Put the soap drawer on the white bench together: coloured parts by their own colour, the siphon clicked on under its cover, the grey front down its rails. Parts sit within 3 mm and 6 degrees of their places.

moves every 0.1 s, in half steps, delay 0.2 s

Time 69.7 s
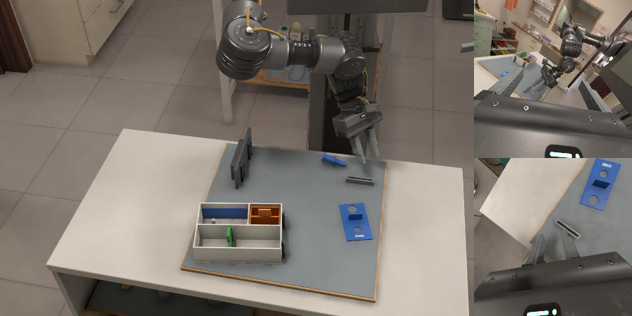C544 R564750507527588461418500443032e492670509 L615693515401507485484473595110e707702584

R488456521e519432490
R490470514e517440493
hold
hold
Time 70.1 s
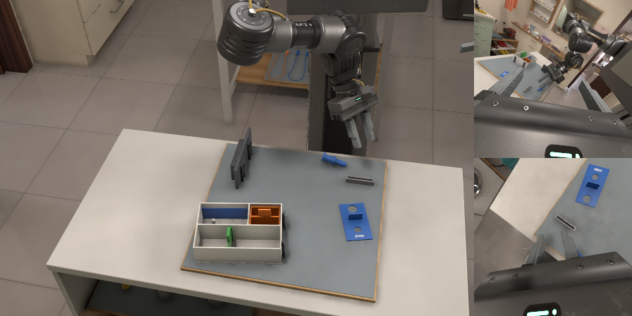C544 R562741511527588461418500443032e494659507 L615693515401507485484473595110e707702584

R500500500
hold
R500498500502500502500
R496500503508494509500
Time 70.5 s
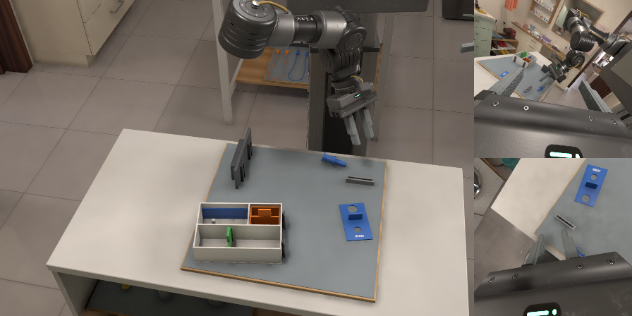C544 R561740512527588461418500443032e495655507 L615693515401507485484473595110e707702584

R491502504513486518500
R483504505523476528500
R476504504531470537500
R475502507535468544500e543442500
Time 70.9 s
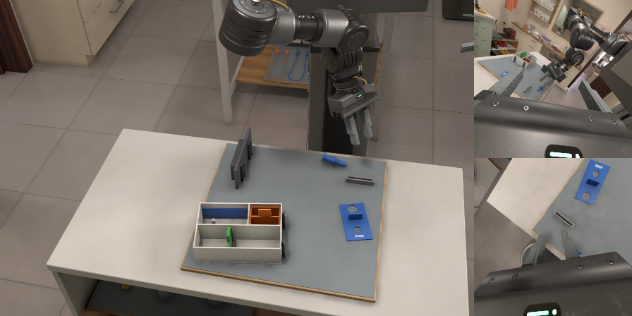C544 R560740512522592468421497438032e495654507 L615693515401507485484473595110e707702584

R473500507537466546500e564438503
R473498507537466546500e579438508
R472496505537466546500e590456512
R470498505535466546500e596472515
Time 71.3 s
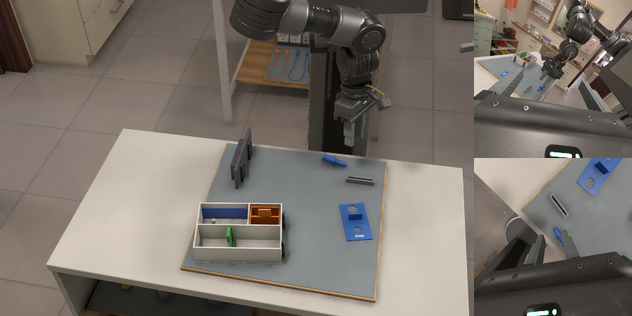C544 R556741513503599489435493424032e502645507 L615694515401507485484473595110e707703584

R472494503532468543500e593488518
R478496504526476532500e574498517
R486496503518482523500e560504515
R492498501510490512500
